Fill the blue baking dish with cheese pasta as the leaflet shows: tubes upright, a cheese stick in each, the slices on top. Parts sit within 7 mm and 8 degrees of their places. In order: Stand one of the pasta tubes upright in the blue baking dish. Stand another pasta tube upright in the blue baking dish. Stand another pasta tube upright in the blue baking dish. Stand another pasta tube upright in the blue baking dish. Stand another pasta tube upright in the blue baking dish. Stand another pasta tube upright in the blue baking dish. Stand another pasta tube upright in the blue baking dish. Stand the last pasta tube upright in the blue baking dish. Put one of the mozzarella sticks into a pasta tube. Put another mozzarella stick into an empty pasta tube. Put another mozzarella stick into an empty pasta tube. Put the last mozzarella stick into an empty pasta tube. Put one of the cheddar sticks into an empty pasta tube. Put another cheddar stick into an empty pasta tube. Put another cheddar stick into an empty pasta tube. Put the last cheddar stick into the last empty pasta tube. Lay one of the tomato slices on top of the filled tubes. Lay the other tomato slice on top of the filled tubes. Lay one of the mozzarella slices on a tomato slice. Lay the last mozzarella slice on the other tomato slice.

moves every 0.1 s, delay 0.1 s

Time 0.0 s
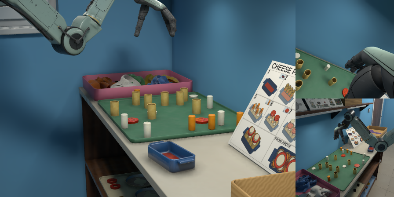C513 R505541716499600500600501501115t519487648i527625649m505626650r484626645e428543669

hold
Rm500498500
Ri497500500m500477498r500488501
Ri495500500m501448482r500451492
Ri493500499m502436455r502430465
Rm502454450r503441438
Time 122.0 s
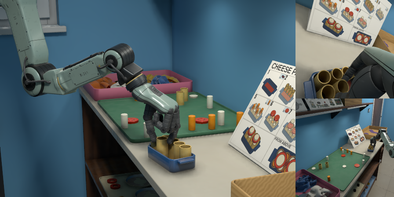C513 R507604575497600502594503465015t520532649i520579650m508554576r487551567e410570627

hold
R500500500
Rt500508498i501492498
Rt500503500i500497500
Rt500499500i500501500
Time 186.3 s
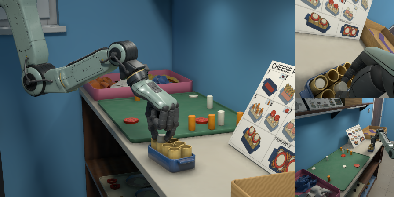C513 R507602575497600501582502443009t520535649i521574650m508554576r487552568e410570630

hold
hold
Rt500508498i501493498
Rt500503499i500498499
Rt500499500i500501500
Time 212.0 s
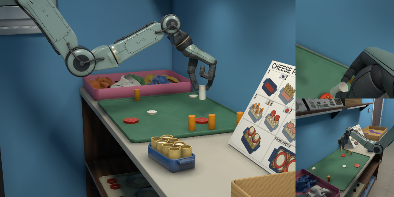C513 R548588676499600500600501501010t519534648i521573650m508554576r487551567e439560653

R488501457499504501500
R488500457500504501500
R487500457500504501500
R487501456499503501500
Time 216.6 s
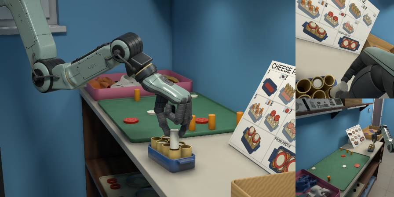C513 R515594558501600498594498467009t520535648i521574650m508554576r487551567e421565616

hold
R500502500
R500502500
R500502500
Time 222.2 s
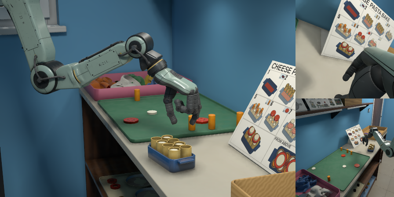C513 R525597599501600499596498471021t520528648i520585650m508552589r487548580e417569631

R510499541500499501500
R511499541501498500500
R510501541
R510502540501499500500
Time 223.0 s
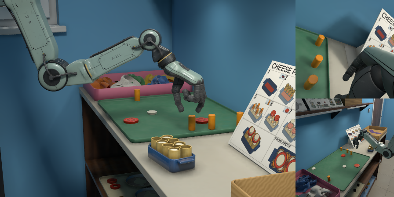C513 R533597635500600500597500474021t520528648i520585650m508552589r487548580e420569641

R508500529500499501500
R506500525
R504503518
R501507510
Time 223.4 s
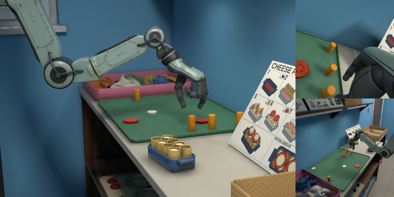C513 R536597648499600499597501475021t520528648i520585650m508552589r487548580e423567644

R500509504
R499508501
R500504500
R500501500
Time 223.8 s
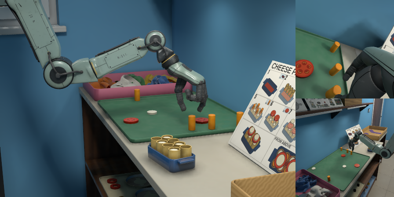C513 R535601650499600499597501475021t520528648i520585650m508552589r487548580e423568645

hold
hold
R500504500
R501509500
R500511500
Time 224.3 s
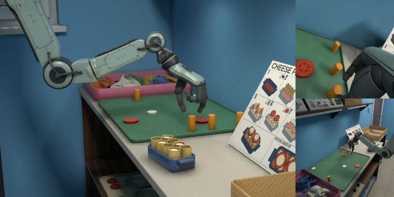C513 R536602650499600500597501475021t520528648i520585650m508552589r487548580e422568645

R500510500
R500509500
R499509499
R499508499
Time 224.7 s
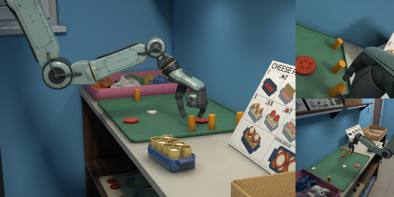C513 R536607650499600499597501475021t520528648i520585650m508552589r487548580e422568645

R500506500
hold
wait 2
Rt500502500i500498500
Rt499504500i500497500
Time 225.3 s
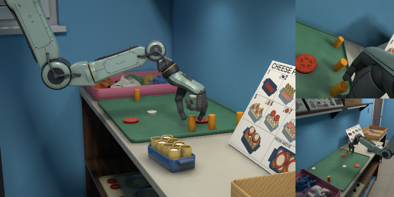C513 R536609649499600500597501475021t520528648i520585650m508552589r487548580e421568645

Ri500497500
Ri500497500
Rt500503500i500497500
Ri500497500
Rt500503500i500496500
Rt500503500
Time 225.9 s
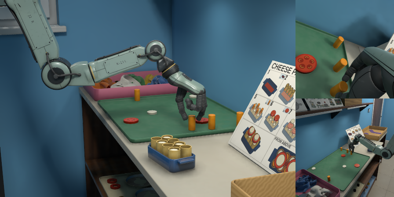C513 R536609649499600500597501475014t519533648i520580650m508552589r487548580e421568645

Ri500496500
Rt500503500i500496500
Rt500498500i500499500
Rt500502499i500498499
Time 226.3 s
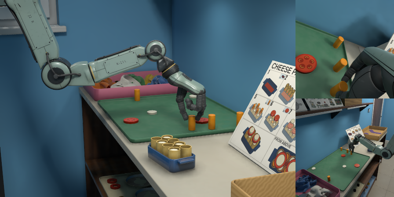C513 R536609649499600500597500475010t519535648i521576650m508552589r487548580e421568645

Rt501506498i501494498m500500497r500500497
Rt501510498i501492498m500499496r500500496
hold
Rm500500496r500500496
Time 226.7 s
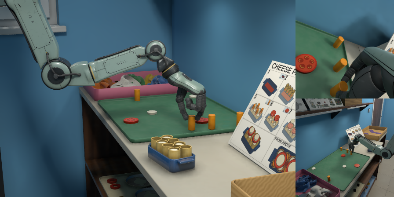C513 R536609649499600500597501475008t520536648i521576650m508552586r487548576e421568645

Ri501491498m500500496
Rt501509498m500500496r500500497
Rm500500496r500501497
R500497500
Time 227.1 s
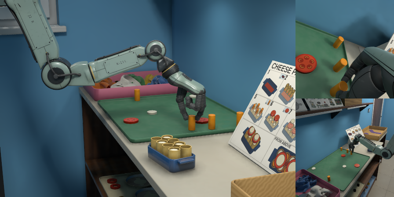C513 R536609649499600500597500475008t520537648i521575650m508552582r487548573e421568645

R500493500m500500496r500501497
R500486501
R499480501m500501498r500501497
R499474500
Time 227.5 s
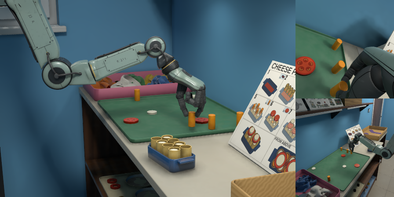C513 R536604650500600500597500475008t520537648i521576650m509552577r487550569e422568645

R499469498m500502499r500502499
R497470494
R494475487501501500500
R490484478500503500500
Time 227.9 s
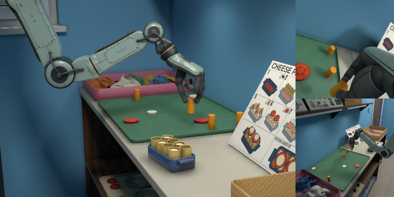C513 R535592648500600500597500475009t520537648i521576650m509554576r487552568e424567645

R485492470500504500500
R482497466500505501500
R483499464500505501500
R483500464500505500500
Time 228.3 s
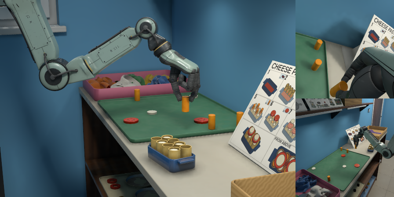C513 R528588634500600500595500469009t520537648i521576650m509554576r487552568e421568642

R482500464500505500500
R480501464499504500500
R480501463499504500500
R480501463500505500500
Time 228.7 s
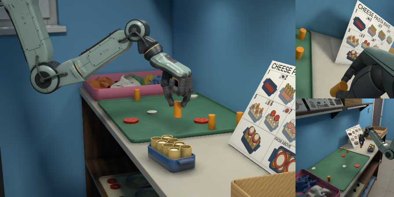C513 R520588617500600500593500462009t520537648i521576650m509554576r487552568e415570638

R481501462500505501500
R481501463499505501500
R480501464499505500500
R481500466500505500500
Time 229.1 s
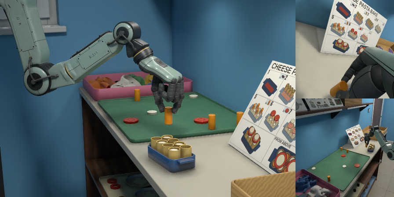C513 R512589600500600500589500455009t520537648i521576650m509554576r487552568e410571635

R483498469500504500500
R485498473499504500500
R487500477499503501500
R491504483499502501500
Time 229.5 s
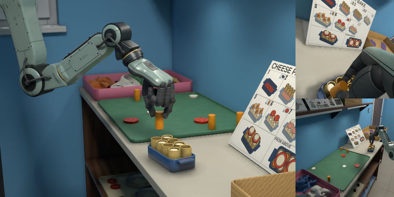C513 R505588587501600501587500450009t520537648i521576650m509554576r487552568e408571633

R494508490500502500500
R497509496500501500500
R499509499
R500507500
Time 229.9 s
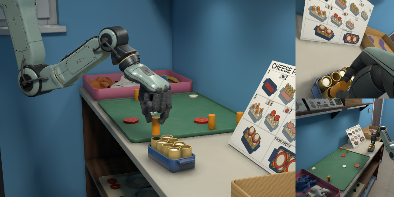C513 R503592583500600501586500448009t520537648i521576650m509554576r487552568e406571633

hold
hold
hold
R501500500499500499500
R502500500498500499500
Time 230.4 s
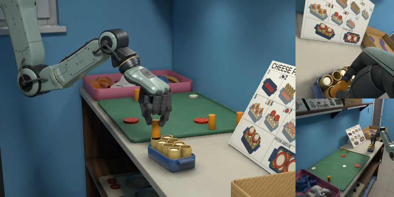C513 R503593583500600500586500448009t520537648i521576650m509554576r487552568e405572633

hold
hold
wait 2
R500501500500500499500
hold
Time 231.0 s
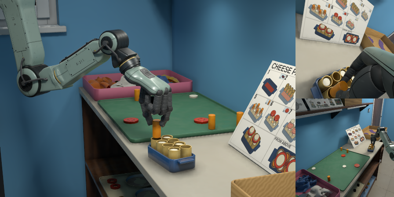C513 R503593583501600499586498448009t520537648i521576650m509554576r487552568e405572633

R499501500
R499501500
hold
R500502501
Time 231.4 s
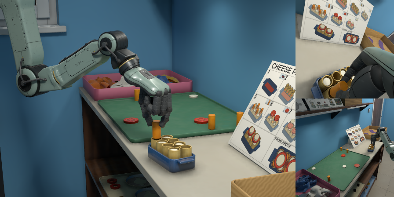C513 R503594583502600499586498448009t520537648i521576650m509554576r487552568e404572634

R500503501
R499502500
R499502500
R500503500
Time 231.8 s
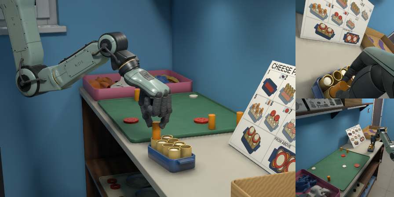C513 R503595583502600499586498448009t520537648i521576650m509554576r487552568e404572634

R500504500
R500505500
R500505500
R500505500
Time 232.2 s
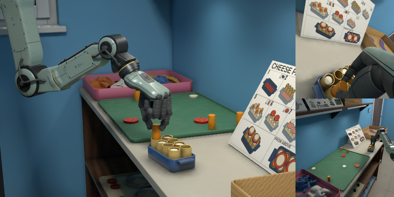C513 R503597583502600499586498448009t520537648i521576650m509554576r487552568e403572634

R500505500
R500505500
R500504500
R500504500
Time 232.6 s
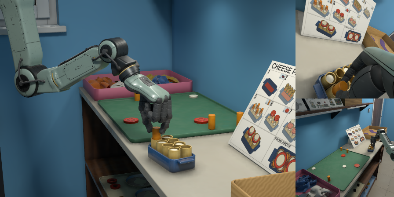C513 R503599583502600499586498448009t520537648i521576650m509554576r487552568e403572635

R500504500
R500505500
R500505500
R500504500
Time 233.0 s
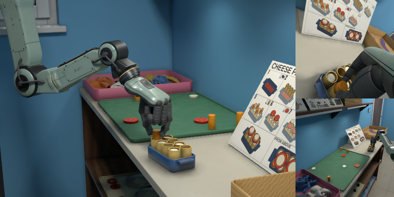C513 R503601583502600499586498448009t520537648i521576650m509554576r487552568e402572635

R500502500
R499502500
hold
hold
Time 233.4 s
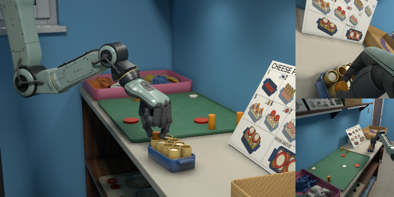C513 R503602583502600499586498448009t520537648i521576650m509554576r487552568e402572635

R500500500
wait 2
Rt500506499i501493498
Rt500502500i500498500
Rt500499500i500501500
hold
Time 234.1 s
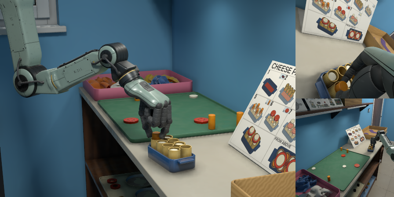C513 R503603583502600499586498448010t519536649i521576650m509554576r487552568e401572635

Ri500501500
Rt500499500i500501500
Rt500497500i499503500
Rt500493500i499507500m500499503r500499503
